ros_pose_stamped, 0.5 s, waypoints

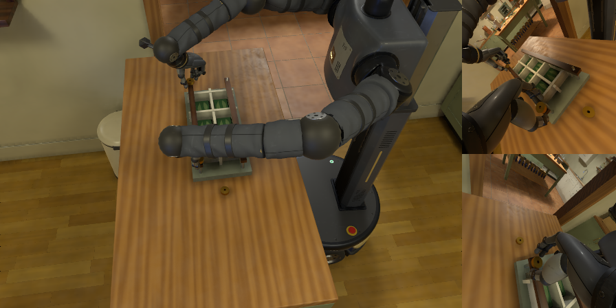R 586 -57 89, 0 0 -100, -58 -82 0, 34, tips 15 23 125, 24 71 125, 7 71 126, -10 40 66, -22 39 60. L 559 278 91, 0 0 -100, 28 96 0, 34, tips 16 -22 125, 23 -71 125, 6 -71 125, -10 -40 66, -22 -39 60. Base. Camera 512 916 930, -4 -61 -79, -100 7 0
right_pose: {position: {x: 0.5862, y: -0.0566, z: 0.0887}, orientation: {x: 0.953, y: -0.303, z: -0.001, w: 0.001}}
right_gripper: {position: 0.0336}
right_thumb: {thumb_x: 0.0145, thumb_y: 0.0225, thumb_z: 0.1247}
right_index: {index_x: 0.0235, index_y: 0.0712, index_z: 0.1252}
right_middle: {middle_x: 0.0068, middle_y: 0.0711, middle_z: 0.1255}
right_ring: {ring_x: -0.0102, ring_y: 0.0403, ring_z: 0.0663}
right_little: {little_x: -0.0216, little_y: 0.0391, little_z: 0.0595}
left_pose: {position: {x: 0.5589, y: 0.2776, z: 0.0913}, orientation: {x: 0.144, y: 0.990, z: -0.002, w: 0.001}}
left_gripper: {position: 0.0335}
left_thumb: {thumb_x: 0.0155, thumb_y: -0.0224, thumb_z: 0.1248}
left_index: {index_x: 0.0234, index_y: -0.0709, index_z: 0.1254}
left_middle: {middle_x: 0.0061, middle_y: -0.0709, middle_z: 0.1253}
left_ring: {ring_x: -0.0099, ring_y: -0.0399, ring_z: 0.0658}
left_little: {little_x: -0.0216, little_y: -0.0388, little_z: 0.0596}
base: {forward: 0.0000, left: 0.0000, turn_left: 0.000}

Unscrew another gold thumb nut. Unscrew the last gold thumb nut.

right_pose: {position: {x: 0.5873, y: -0.0557, z: 0.0901}, orientation: {x: 0.944, y: -0.329, z: 0.002, w: 0.001}}
right_gripper: {position: 0.0314}
right_thumb: {thumb_x: 0.0146, thumb_y: 0.0256, thumb_z: 0.1248}
right_index: {index_x: 0.0235, index_y: 0.0692, index_z: 0.1252}
right_middle: {middle_x: 0.0068, middle_y: 0.0681, middle_z: 0.1255}
right_little: {little_x: -0.0210, little_y: 0.0392, little_z: 0.0590}
left_pose: {position: {x: 0.5595, y: 0.2781, z: 0.0906}, orientation: {x: 0.176, y: 0.984, z: -0.001, w: 0.000}}
left_gripper: {position: 0.0314}
left_thumb: {thumb_x: 0.0150, thumb_y: -0.0253, thumb_z: 0.1248}
left_index: {index_x: 0.0234, index_y: -0.0684, index_z: 0.1253}
left_middle: {middle_x: 0.0061, middle_y: -0.0684, middle_z: 0.1253}
left_ring: {ring_x: -0.0099, ring_y: -0.0399, ring_z: 0.0657}
left_little: {little_x: -0.0210, little_y: -0.0388, little_z: 0.0596}
